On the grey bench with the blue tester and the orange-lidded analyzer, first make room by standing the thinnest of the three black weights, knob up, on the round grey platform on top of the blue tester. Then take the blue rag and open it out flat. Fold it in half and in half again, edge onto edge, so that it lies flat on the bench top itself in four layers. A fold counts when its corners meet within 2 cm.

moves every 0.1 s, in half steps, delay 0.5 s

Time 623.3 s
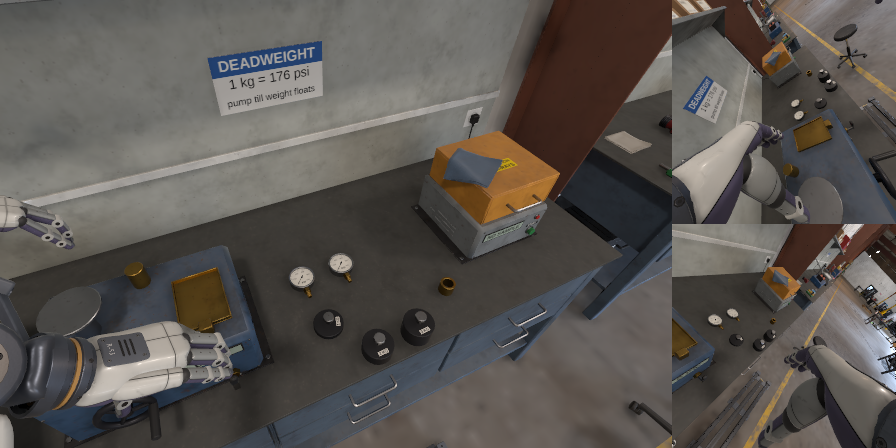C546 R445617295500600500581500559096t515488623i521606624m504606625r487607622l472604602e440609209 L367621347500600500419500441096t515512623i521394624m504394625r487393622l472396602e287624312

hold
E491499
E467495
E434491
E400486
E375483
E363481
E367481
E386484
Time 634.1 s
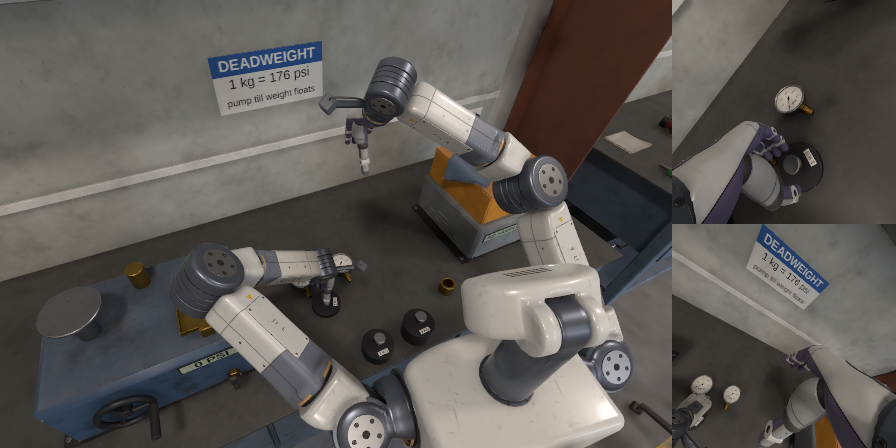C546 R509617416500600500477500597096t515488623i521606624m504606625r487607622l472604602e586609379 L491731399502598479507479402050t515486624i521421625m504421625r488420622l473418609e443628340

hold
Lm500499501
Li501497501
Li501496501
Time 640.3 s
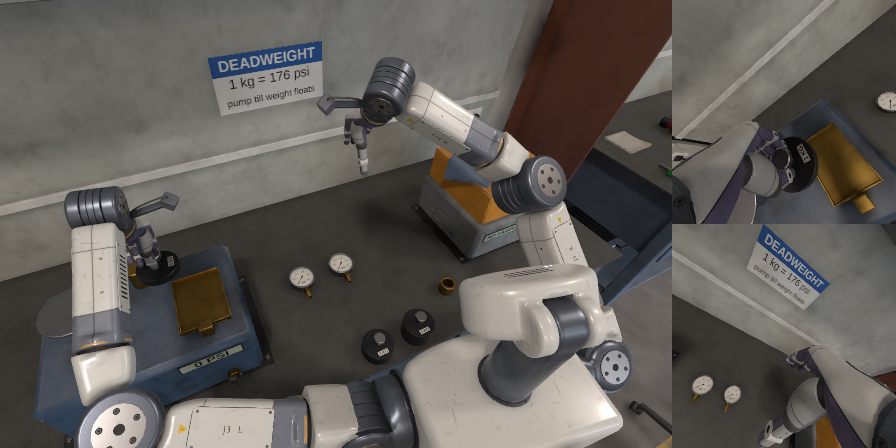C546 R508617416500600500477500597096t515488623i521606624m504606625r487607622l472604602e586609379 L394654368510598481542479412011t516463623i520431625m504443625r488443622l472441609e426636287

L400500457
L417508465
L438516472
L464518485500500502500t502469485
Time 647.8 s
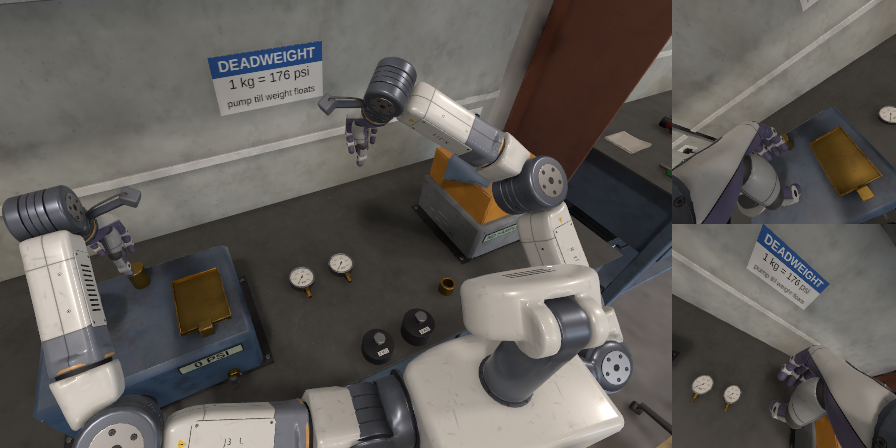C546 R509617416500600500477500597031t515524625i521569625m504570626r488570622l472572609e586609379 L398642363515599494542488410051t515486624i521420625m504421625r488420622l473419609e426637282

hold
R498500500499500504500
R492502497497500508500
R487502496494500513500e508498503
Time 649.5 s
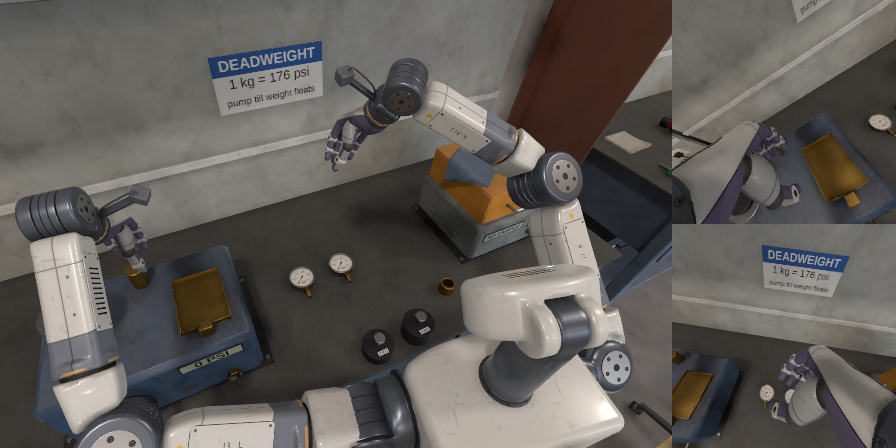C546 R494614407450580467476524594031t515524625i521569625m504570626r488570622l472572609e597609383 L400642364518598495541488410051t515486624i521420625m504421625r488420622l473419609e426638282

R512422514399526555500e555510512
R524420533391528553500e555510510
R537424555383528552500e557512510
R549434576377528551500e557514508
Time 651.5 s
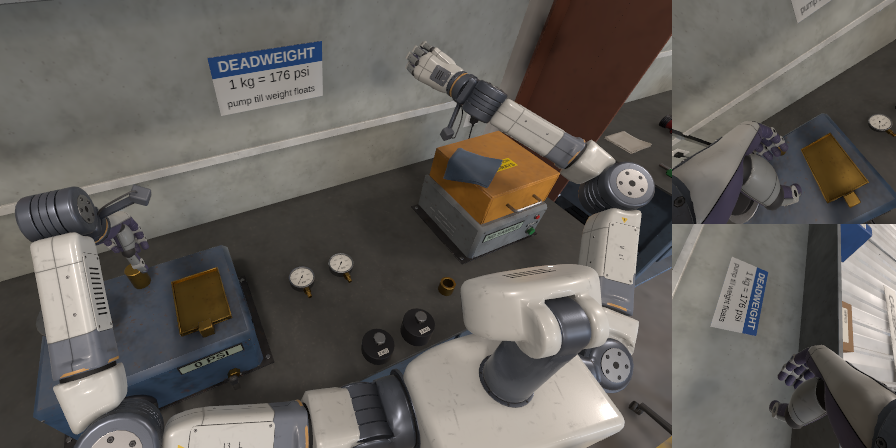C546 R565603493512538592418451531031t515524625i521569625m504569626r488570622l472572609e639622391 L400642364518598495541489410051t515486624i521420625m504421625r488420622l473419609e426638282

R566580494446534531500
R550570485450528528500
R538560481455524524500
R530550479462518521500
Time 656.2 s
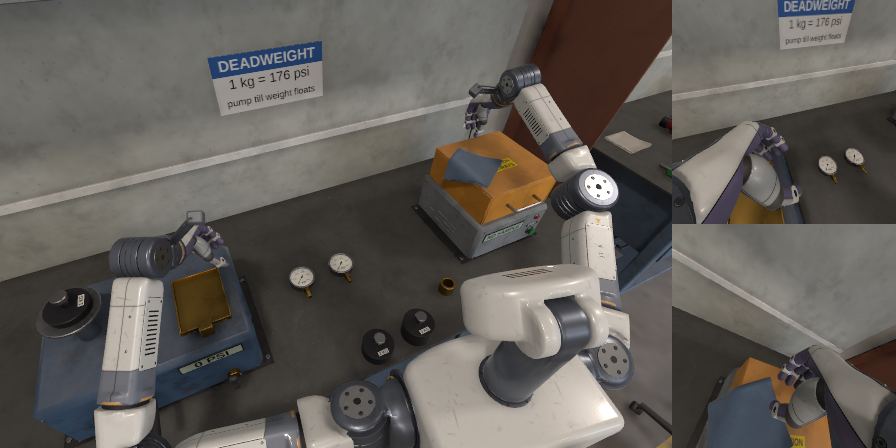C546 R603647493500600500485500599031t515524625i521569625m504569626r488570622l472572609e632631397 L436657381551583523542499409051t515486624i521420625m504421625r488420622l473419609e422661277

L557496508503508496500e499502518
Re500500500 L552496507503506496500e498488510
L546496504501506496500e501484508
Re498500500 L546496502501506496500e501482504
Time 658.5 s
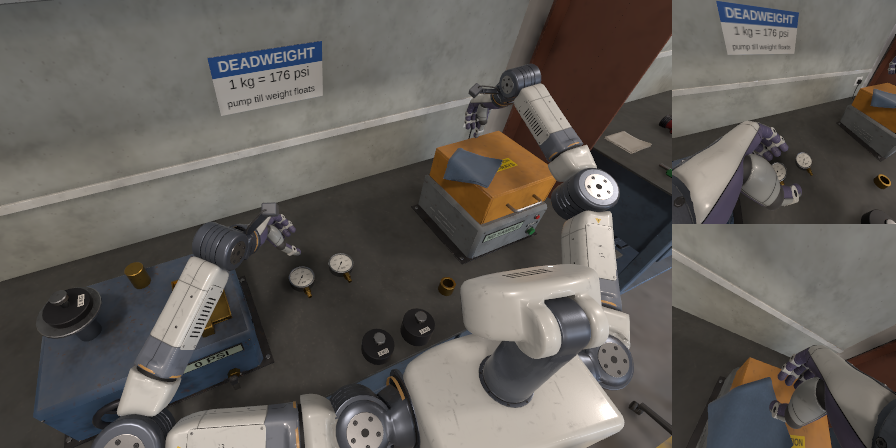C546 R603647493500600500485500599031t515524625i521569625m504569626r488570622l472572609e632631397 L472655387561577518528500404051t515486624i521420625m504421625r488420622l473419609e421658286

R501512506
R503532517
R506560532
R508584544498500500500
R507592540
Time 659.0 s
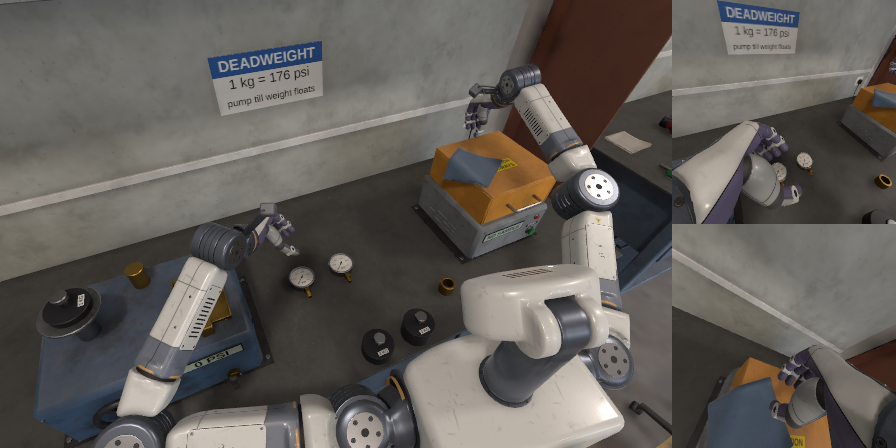C546 R603647493500600500485500599031t515524625i521569625m504569626r488570622l472572609e632631397 L471655387561577518528500404051t515486624i521420625m504421625r488420622l473419609e421658286

R503584527
R504560513
R504540503
R502522500
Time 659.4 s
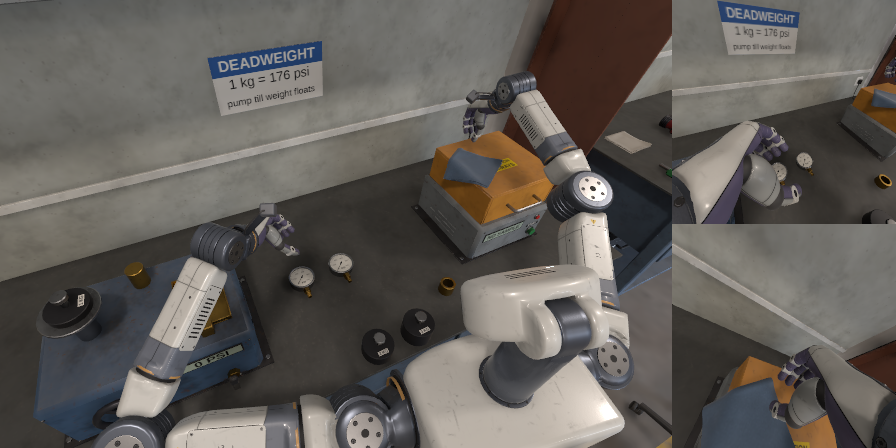C546 R605657498500600500485500599031t515524625i521569625m504569626r488570622l472572609e630636400 L471655386561577518528500404051t515486624i521420625m504421625r488420622l473419609e421658286

R498516500
hold
R500508500
hold
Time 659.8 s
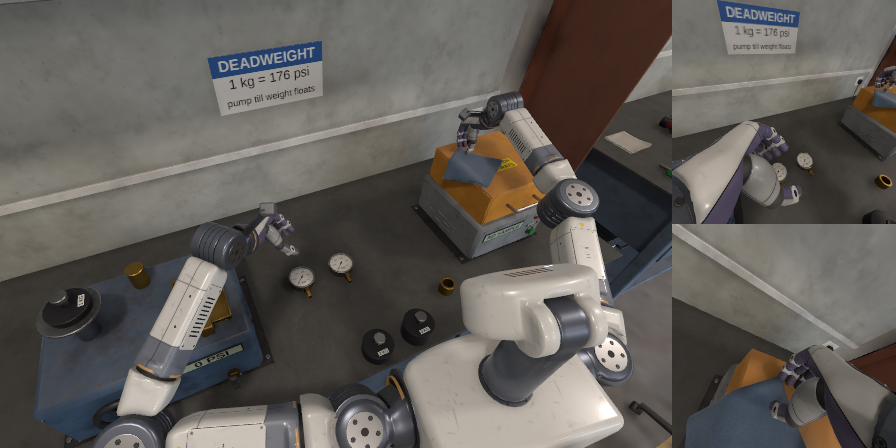C546 R605670502500600499485501599031t515524625i521569625m504569626r488570622l472572609e632643402 L472655387561577518528500404051t515486624i521420625m504421625r488420622l473419609e421658286

Rt500501500
Ri500500501
Rt500506500i500496501m500495500r500495500l500495500
Ri500496500
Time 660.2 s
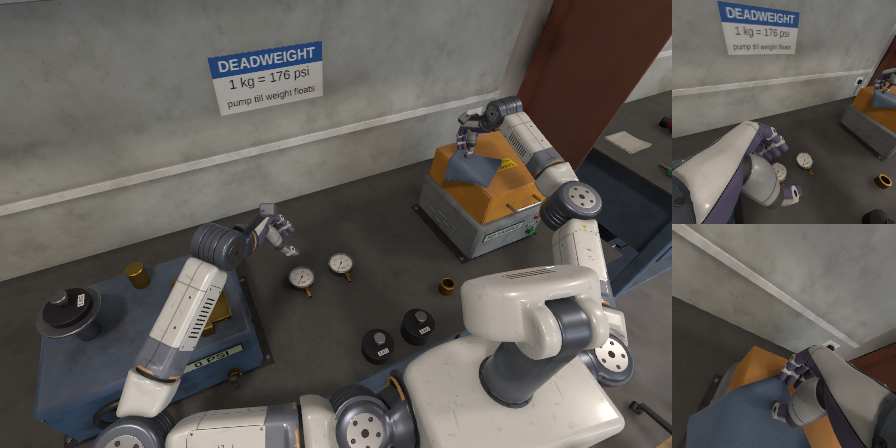C546 R605672501500600500485500599030t515524625i521569625m504569626r488570622l472572609e633644402 L471655386561577518528500404051t515486624i521420625m504421625r488420622l473419609e421658286

Rt500506500i500494500m500494500r500495500l500495500
Rt500505500i500493500m500494500r500495500l500495500
Rt500505500m500495500r500495500l500495500
Rt500506500i500494500m500495500r500495500l500495500
Rt500506500i500494500m500495500r500494500l500495500
Rt500506500i500494500m500495500r500494500l500495500
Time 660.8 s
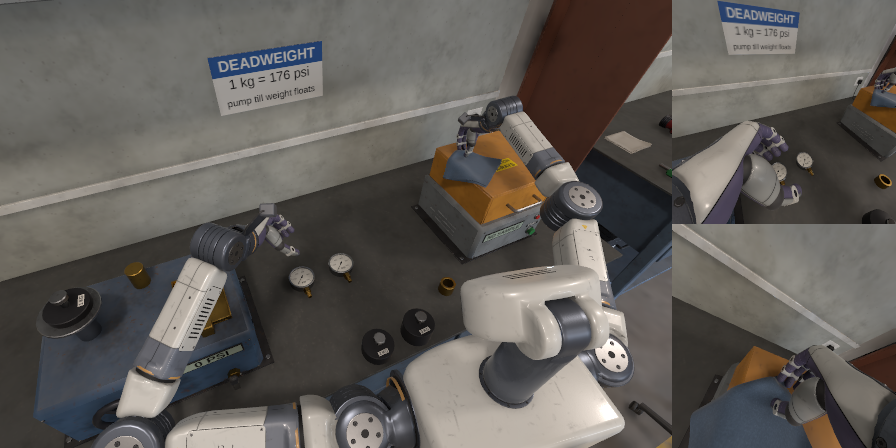C546 R605671502500600500485500599021t515529625i521565625m504564625r488565622l472567609e633644402 L471655386561577518528500404051t515486624i521420625m504421625r488420622l473419609e421658286

Rt500507500i500494500m500495500r500494500l500495500
Rt500507499i500493499m500494499r500494500l500495500
Rt500509499i500493499m500494500r500494500l500495500
Ri500493498m500494499r500494500l500494500
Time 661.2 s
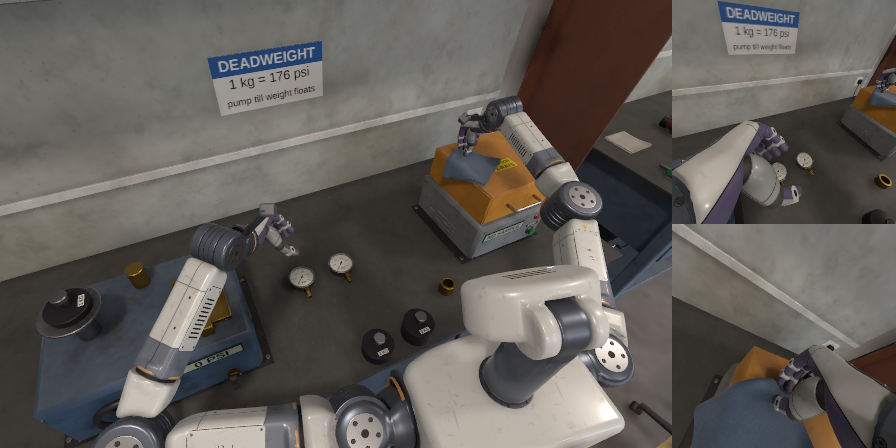C546 R605671501500600500485500599009t515534625i521558626m504558625r488559622l472561609e633644402 L471655386561577518528500404051t515486624i521420625m504421625r488420622l473419609e421658286

Rt500504498m500494499l501494500
Rt501513496i499493498m500496498
Rt503528488i498485494m501492496
Rt505541479i498479490m501489494
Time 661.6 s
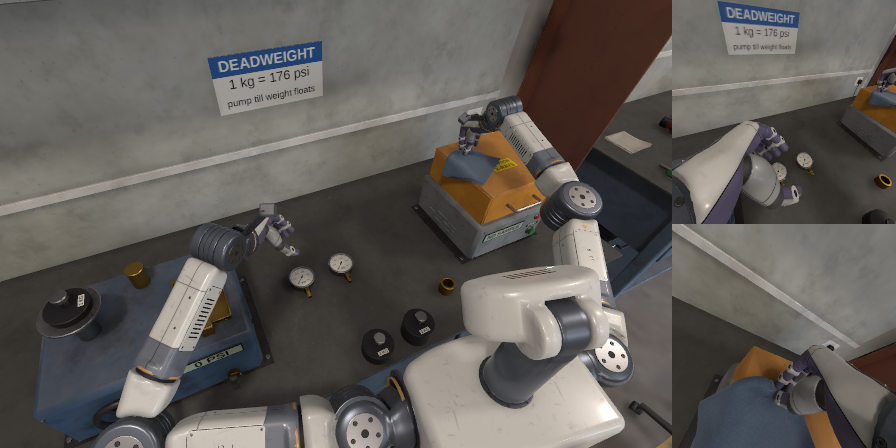C546 R605671501500600500485500599000t515538626i521552626m504553626r487551622l472555609e633644402 L471655386561577518528500404051t515486624i521420625m504421625r488420622l473419609e421658286

Rt506543476i498476488m501488493
hold
Rt506541477
hold
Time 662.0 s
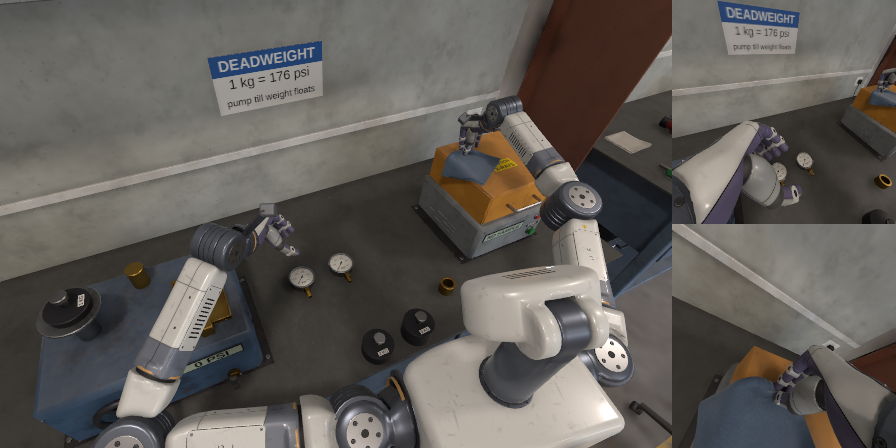C546 R605671501500600500485500599000t515538626i520552626m504551626r487548622l473549609e633644402 L471655386561577518528500404051t515486624i521420625m504421625r488420622l473419609e421658286

Rm503491495
hold
hold
hold
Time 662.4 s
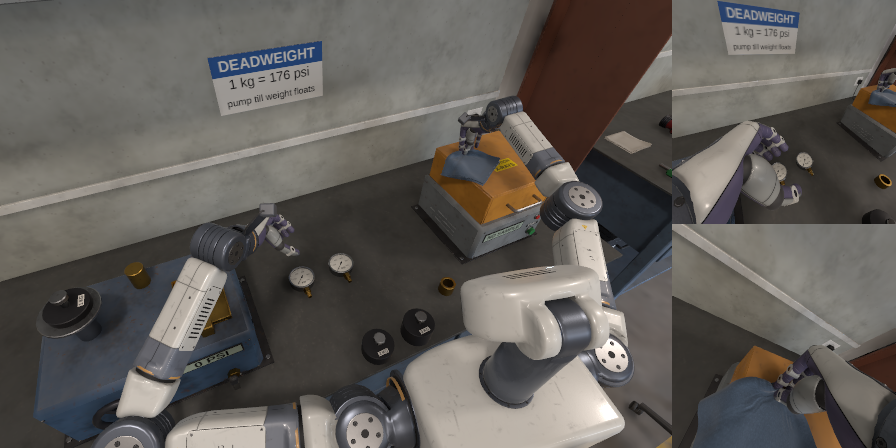C546 R605671501500600500485500599000t515541625i522553626m502549625r487547622l473549609e633644402 L471655386561577518528500404051t515486624i521420625m504421625r488420622l473419609e421658286

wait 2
R499482496 L522508512501502494500t500495500i500505500m500504501r500505500l500505500
R497452485 L548516525504502489500
R494410475e497450483 L580528539505502483500t500495500i500505500m500505500r500505500l500505500
R493384460m501490494 L602532545506502477500t500496500i500505500m500506500r500505500l500505500
R488372443 L613536547507502473500t500496500i500505500r500505500e500474553
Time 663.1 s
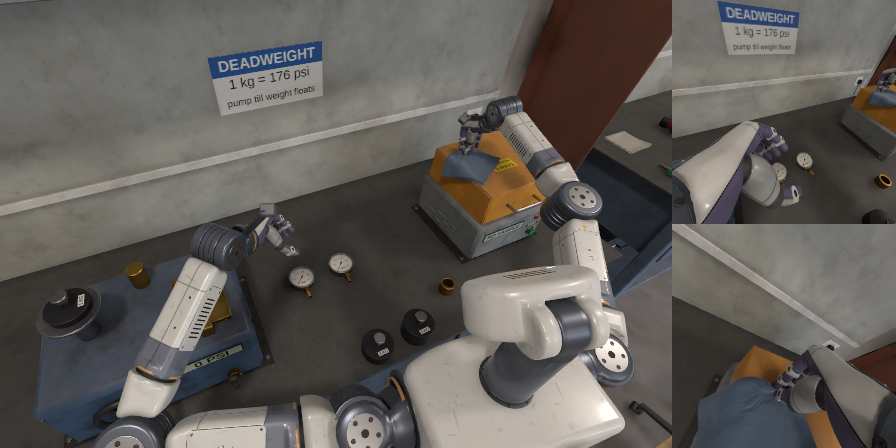C546 R605671501500600500485500599000t515541625i522553626m504549625r487547622l473549609e633644402 L471655386561577518528500404051t515486624i521420625m504421625r488420622l473419609e421658286

R481384427 L613536549507500473500t500496500
R473398416 L615536551509500475500t500491498i500504499m500502499
R466408408m503491495 L616538554507502473500t500498500i501500500m500501500
R458422409500496500500e527458466 L614538553507502473500
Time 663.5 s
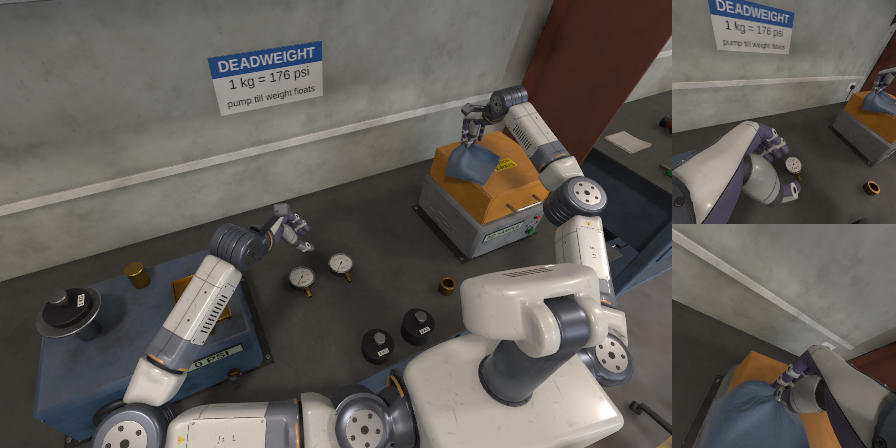C546 R604653495500600500485500599000t515542625i522553627m502549624r487547622l473549609e632635399 L489660395571567519526500404038t515480625i521427625m504427625r488427622l472426609e421656292

R448434415500488500500e515462472 L616538554507502473500i500499501
R453454434498474500500 L617536552509502473500
R459470456498460500500 L613534551507500473500
R465484469498450500500 L593530546506500477500
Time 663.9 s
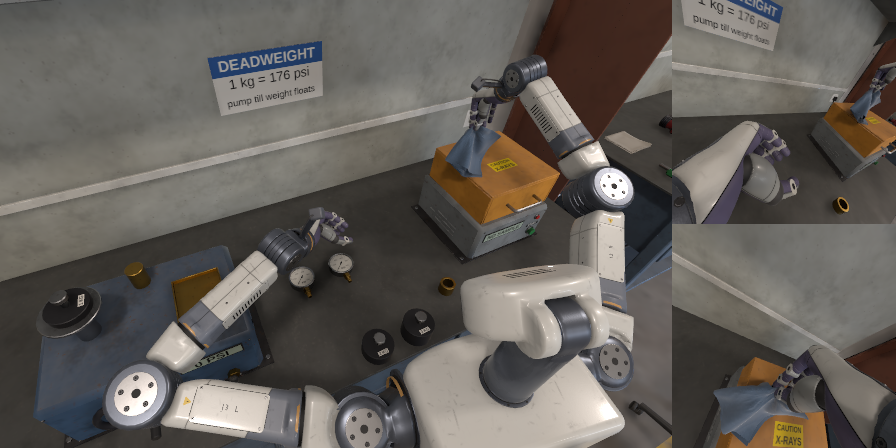C546 R599635481500600500485500599000t515543624i522554627m502549624r487547622l473549609e638625393 L509666403581555521526500403029t515474624i521431625m504430625r488429622l472427609e422651307

R463488471498448502500 L569522535505500483500
R461486468500448502500 L535510519504498491500
R457484466500448502500
R455486467500448500500
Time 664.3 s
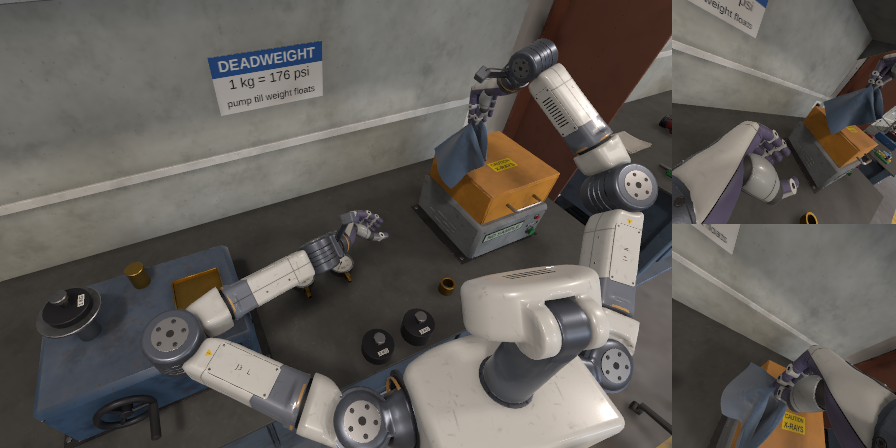C546 R590625467501600500470500595000t516543624i523553627m504550625r487547622l473549609e640620389 L532673413590538522524500403032t515476624i521430626m504430625r488429622l472427609e428658330

R455490469500448500500e472496507
R456490474500450500500 L500502502
R458490472498450500500
R457488470498448500500
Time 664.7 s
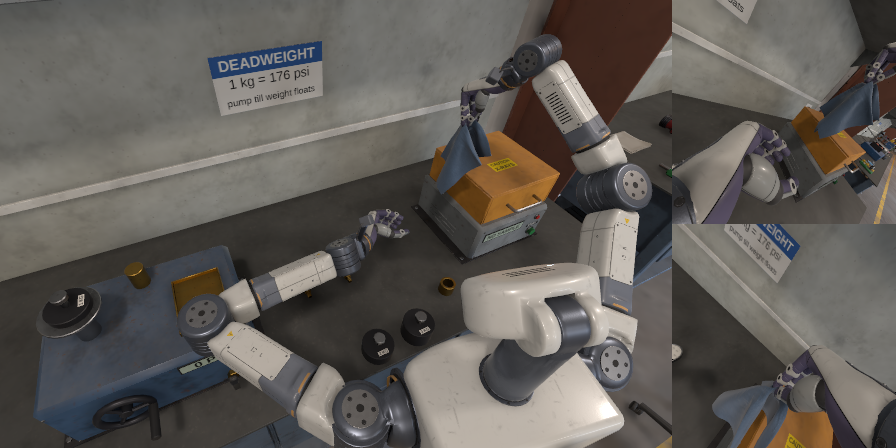C546 R583622461500600500438500578000t516544624i523553627m504550625r487547622l473549609e639622391 L542676418592530523524500403032t515476624i521430626m504430625r488429622l472427609e433667340

R457488470500450500500
R464492475500458500500
R475496483500470500500
R487498492498484502500
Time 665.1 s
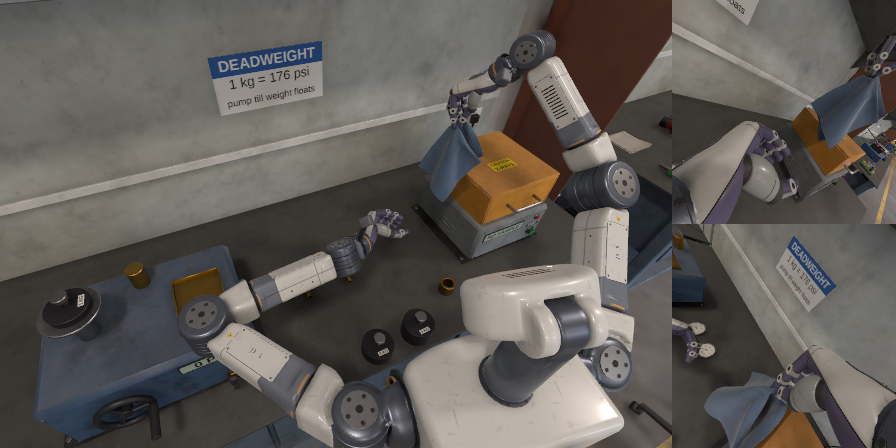C546 R573620454501600500412501548000t515544624i523553627m504550625r487547622l473549609e632621392 L542676418592530523524500403032t515476624i521430626m504430625r488429622l472427609e433668340

hold
hold
hold
hold
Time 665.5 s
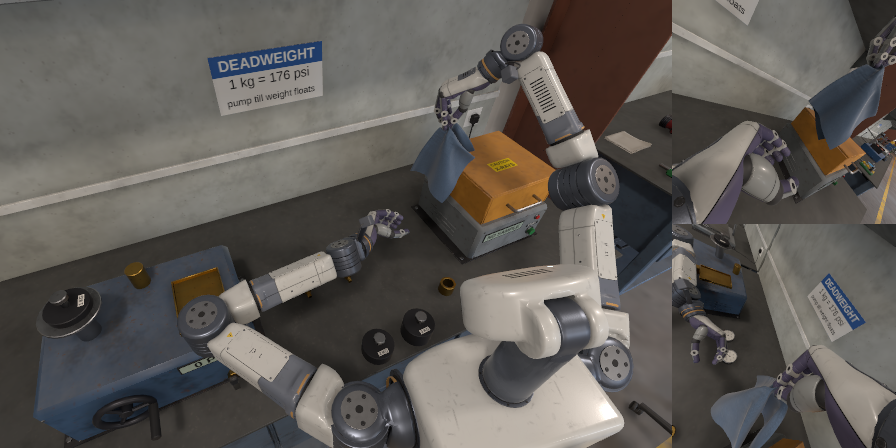C546 R566618450500600500403500523000t515544624i523553627m504551625r487547622l473549609e623620393 L541676418592530523524500403032t515476624i521430626m504430625r488429622l472427609e433668340

hold
hold
hold
hold
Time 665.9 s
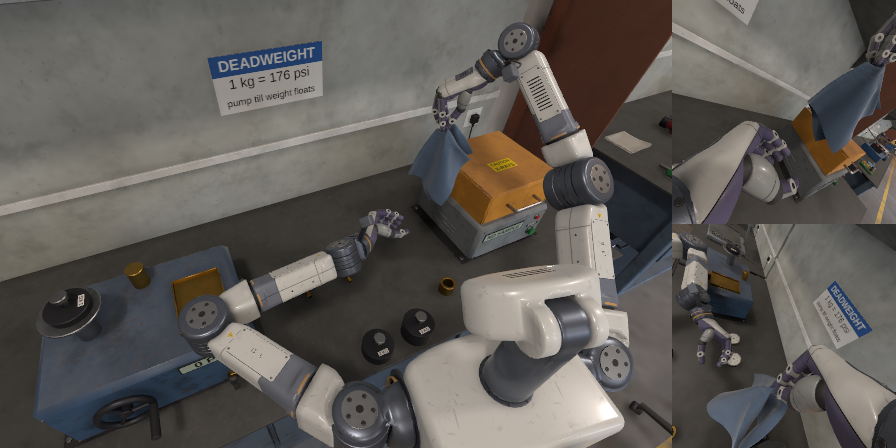C546 R566618450500600499403500522000t515544624i523553627m504551625r487547622l473549609e622620393 L542676418592530523524500403032t515476624i521430626m504430625r488429622l472427609e433668340

hold
hold
hold
hold
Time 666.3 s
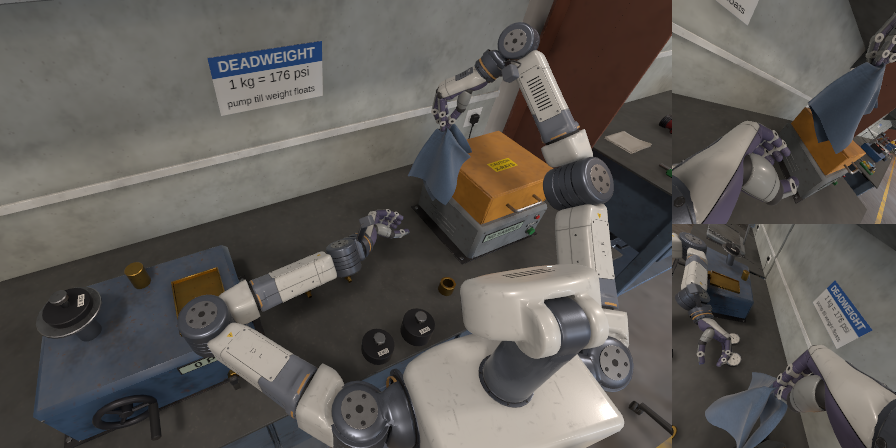C546 R566618450500600499403500523000t515544624i523553627m504551625r487547622l473549609e622620393 L541676418592530523524500403032t515476624i521430626m504430625r488429622l472427609e433668340

hold
hold
hold
hold
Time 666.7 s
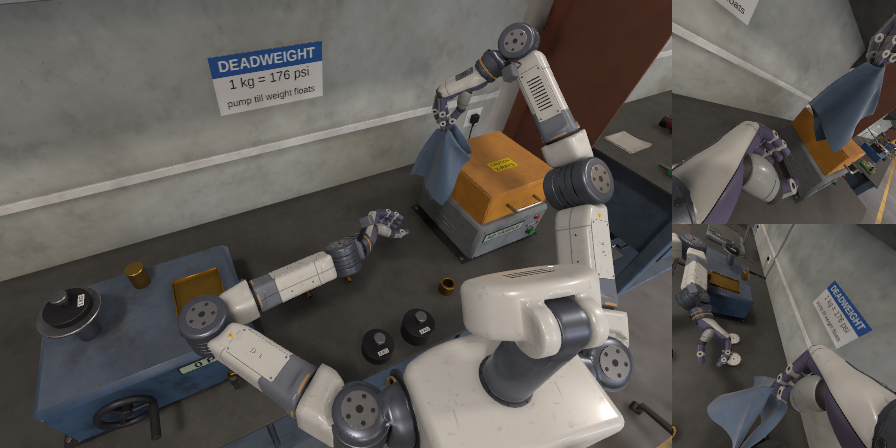C546 R566618450500600499403500523000t515544624i523553627m504551625r487547622l473549609e622620393 L541676418592530523524500403032t515476624i521430626m504430625r488429622l472427609e433668340

hold
hold
hold
hold
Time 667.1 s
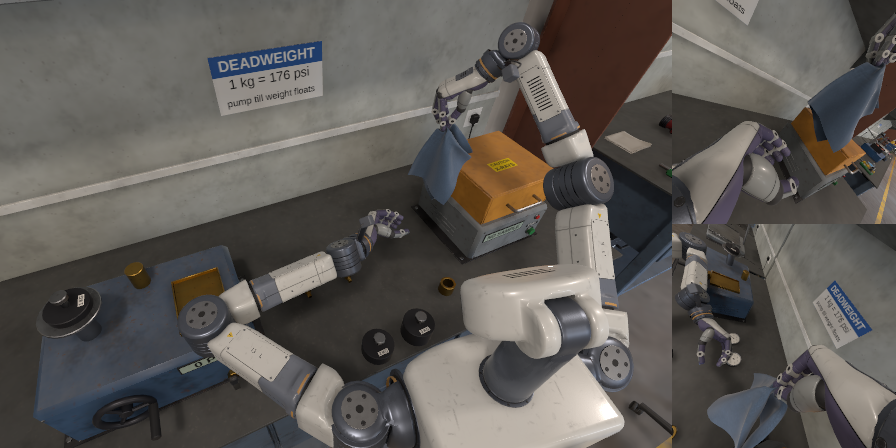C546 R566618450500600499403500523000t515544624i523553627m504551625r487547622l473549609e622620393 L541676418592530523524500403032t515476624i521430626m504430625r488429622l472427609e433668340

hold
hold
hold
hold
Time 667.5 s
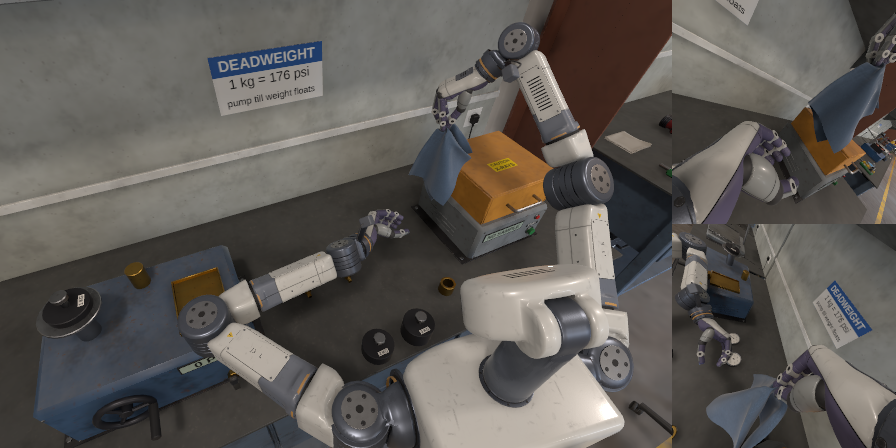C546 R566618450500600499403500523000t515544624i523553627m504551625r487547622l473549609e622620393 L541676418592530523524500403032t515476624i521430626m504430625r488429622l472427609e433668340

hold
hold
hold
hold
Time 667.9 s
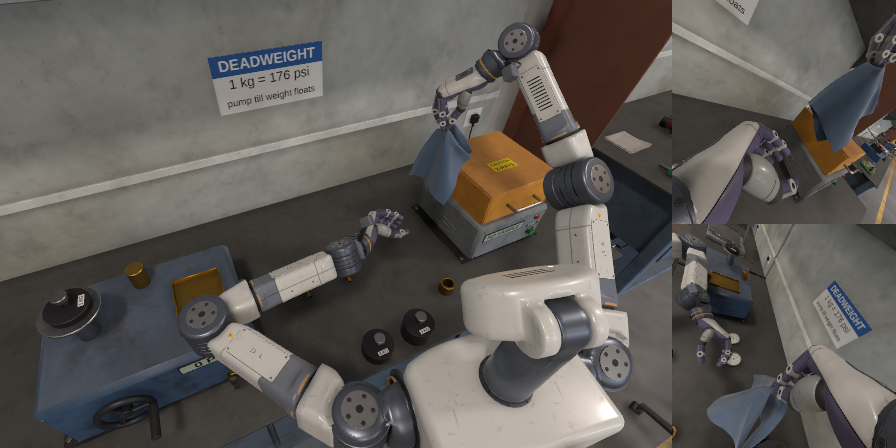C546 R566618450500600499403500523000t515544624i523553627m504551625r487547622l473549609e622620393 L541676418592530523524500403032t515476624i521430626m504430625r488429622l472427609e433668340

L519502508e511498518
L544502516500500498500
R500500500 L572504527501500496500
L589504535501500494500
L587502536e568522573
L574498530
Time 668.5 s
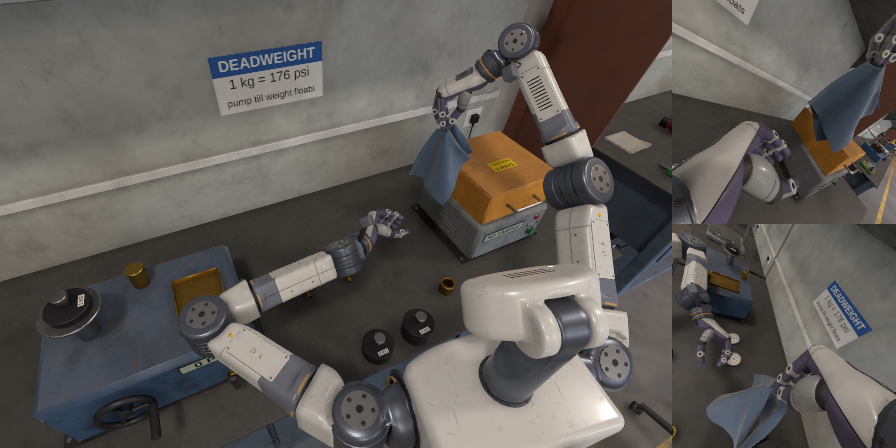C546 R566618450500600499403500523000t515544624i523553627m504551625r487547622l473549609e622620393 L542676418592530523524500403032t515476624i521430626m504430625r488429622l472427609e434667341

L558488525
L547480519
L530474514
L517470507
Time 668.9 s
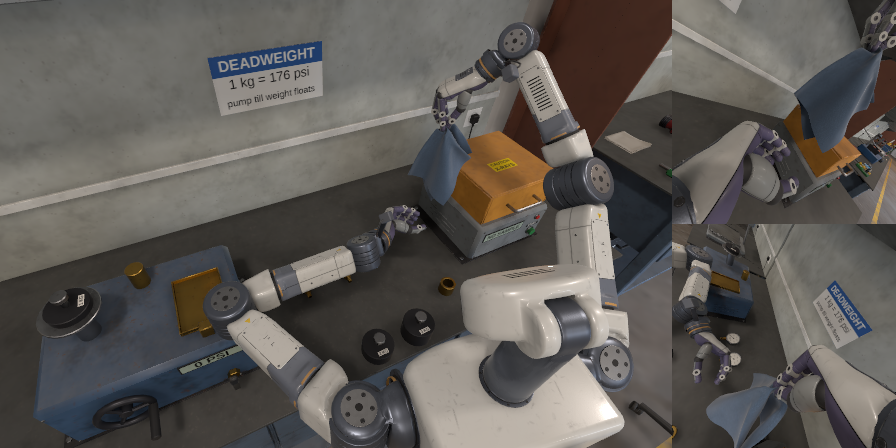C546 R566618450500600499403500523000t515544624i523553627m504551625r487547622l473549609e622620393 L558676425593528523524500403032t515476624i521430626m504430625r488429622l472427609e445673355

L504468503e503472505
L500468500e500470502
L498468500e498470500
L500470500e500476502
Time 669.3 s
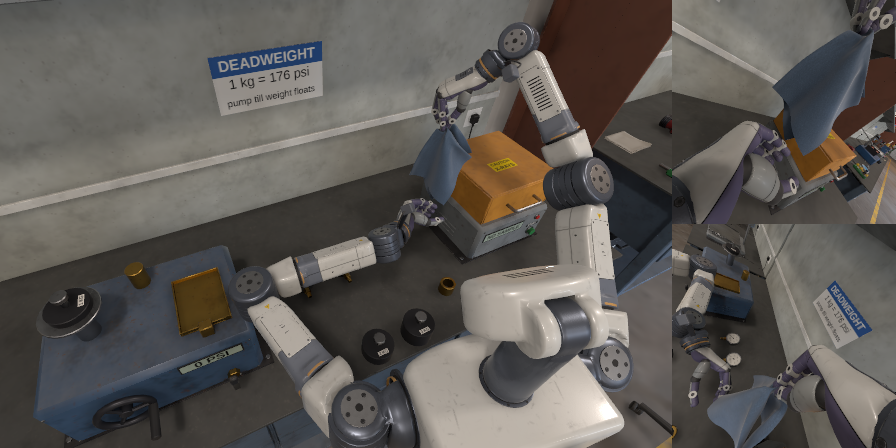C546 R566618450500600499403500523000t515544624i523553627m504551625r487547622l473549609e622620393 L568673429593528523524500403032t515476624i521430626m504430625r488429622l472427609e454671363

L500474500e502478500
L500482500e500486500
L500490500e500490500
hold
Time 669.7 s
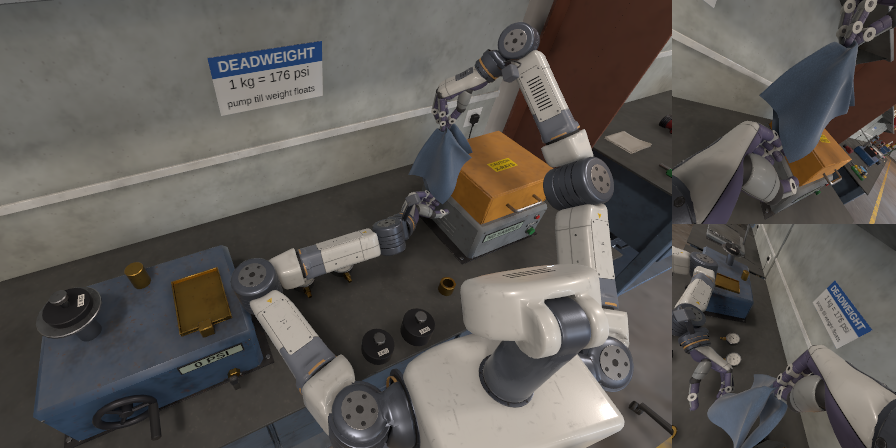C546 R566618450500600499403500523000t515544624i523553627m504551625r487547622l473549609e622620393 L569666429593528523524500403032t515476624i521430626m504430625r488429622l472427609e454666363

hold
hold
hold
hold
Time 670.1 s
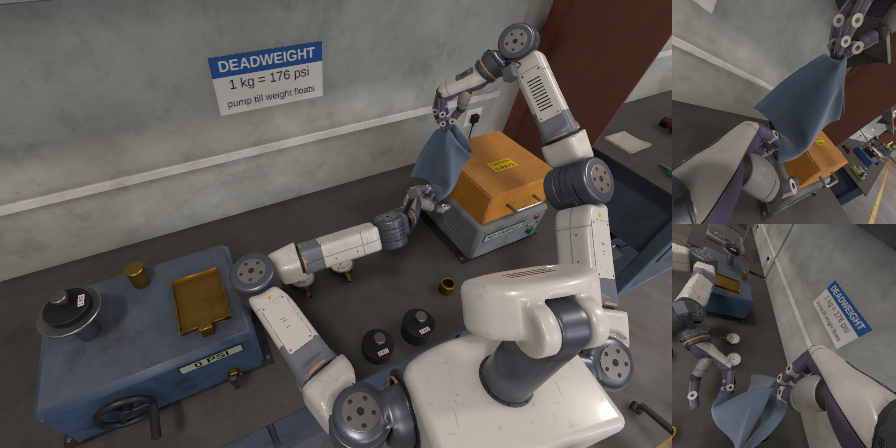C546 R566618450500600499403500523000t515544624i523553627m504551625r487547622l473549609e622620393 L569663429593528523524500403032t515476624i521430626m504430625r488429622l472427609e454663363

hold
hold
hold
hold
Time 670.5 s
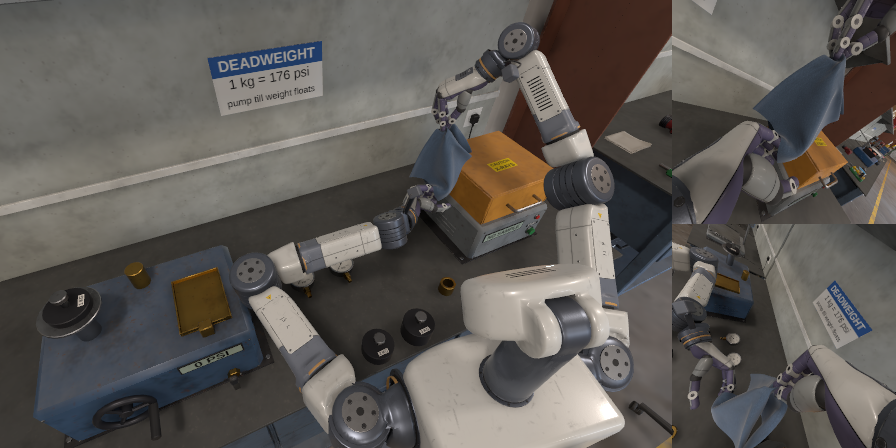C546 R566618450500600499403500523000t515544624i523553627m504551625r487547622l473549609e622620393 L569663429593528523524500403032t515476624i521430626m504430625r488429622l472427609e454662363

hold
Lt500495500i500506500m500505500r500506500l500505500
hold
Lt500495500i500507500m500506500r500506500l500505500
Lt500495500i500507500m500506500r500506500l500505500
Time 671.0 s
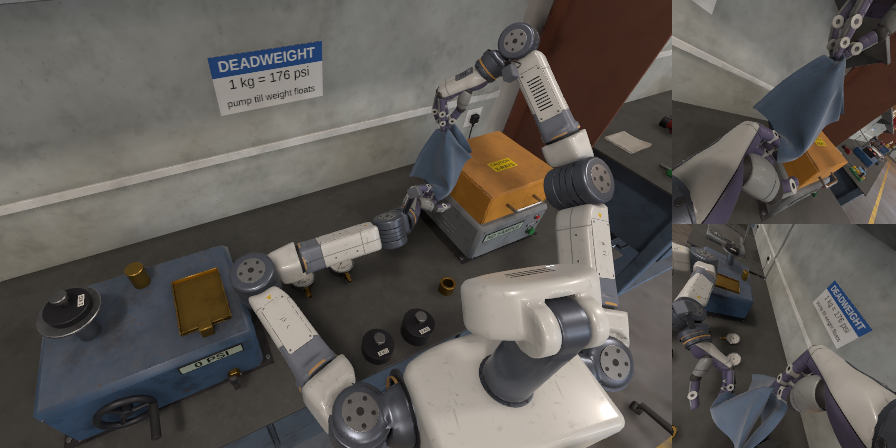C546 R566618450500600499403500523000t515544624i523553627m504551625r487547622l473549609e622620393 L569663429593528523524500403032t515476624i521430626m504430625r488429622l472427609e454662363

L500498500t500496500i500507500m500506500r500506500l500505500
Lt500496500i500507500m500506500r500506500l500505500
Lt500495500i500507500m500506500r500506500l500505500
Lt500495500i500507500m500506500r500506500l500505500
Lt499495500i500507499m500506500r500506500l500505500
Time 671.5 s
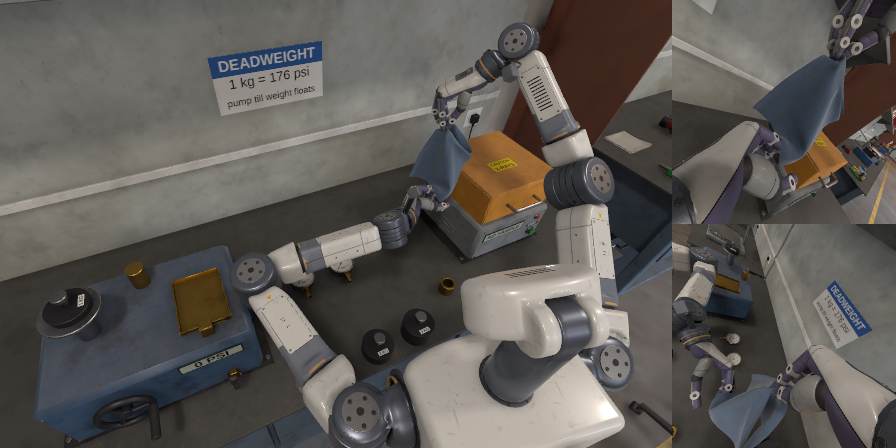C546 R566618450500600499403500523000t515544624i523553627m504551625r487547622l473549609e622620393 L569663429593528523524500403019t515471625i521437626m504436626r488437622l472433609e454662363

Lt499495500i500508498m500506500r500506500l500505500
Lt500495500m500506500r500506499l500505500
Lt500494500m500506500r500505499l500506500
Lt500492499m500505499l501506500
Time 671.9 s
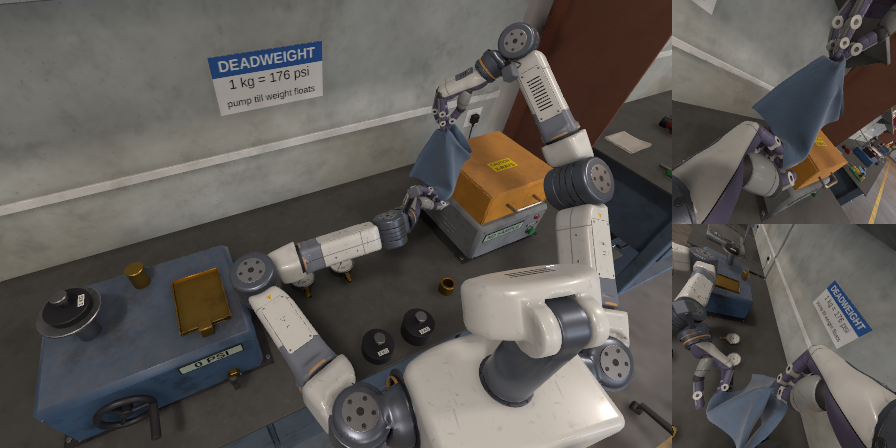C546 R566618450500600499403500523000t515544624i523553627m504551625r487547622l473549609e622620393 L569663429593528523524500403006t516465625i521446626m504444626r488444622l472440609e454662363

Lt501489497i499506498m501504498r500502500l501505500
Lt503474489i498514494m501508495
Lt505462480i497521489m502511493
Lt506458477i498524488m501513493
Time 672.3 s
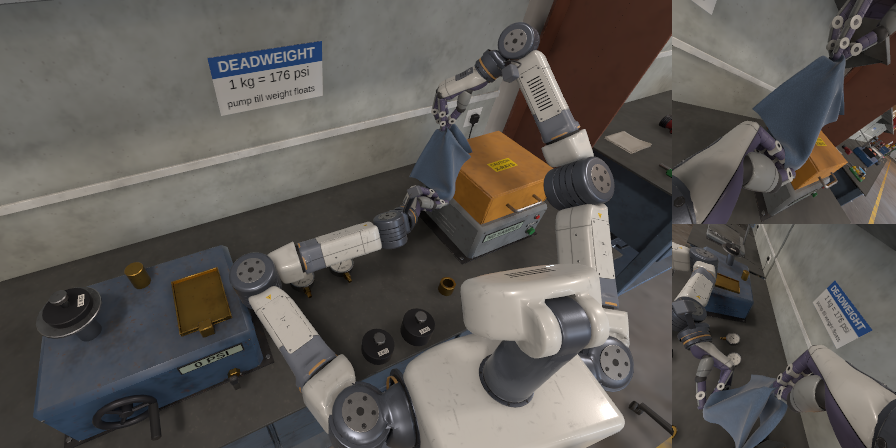C546 R566618450500600499403500523000t515544624i523553627m504551625r487547622l473549609e622620393 L569662429593528523524500403000t515463626i521450626m504450627r487451621l472446609e454662363

Lm502512493
Lm502507496
hold
hold
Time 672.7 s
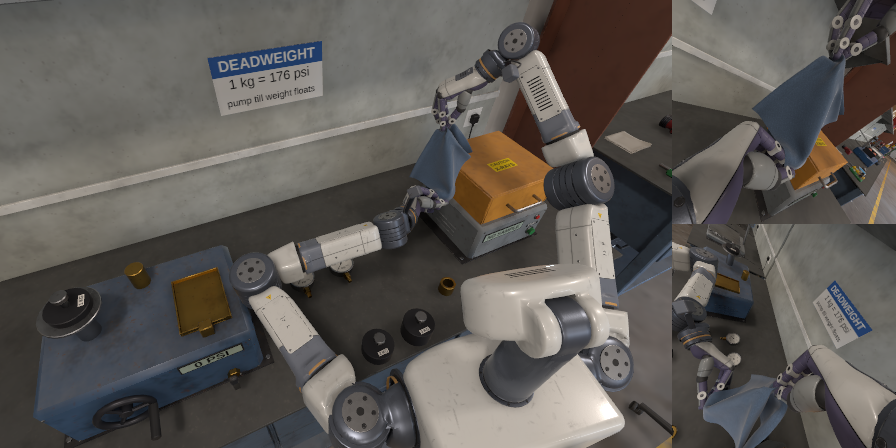C546 R566618450500600499403500523000t515544624i523553627m504551625r487547622l473549609e622620393 L569662429593528523524500403000t514461625i518449626m503452626r487453621l473451609e454662363

hold
hold
hold
hold
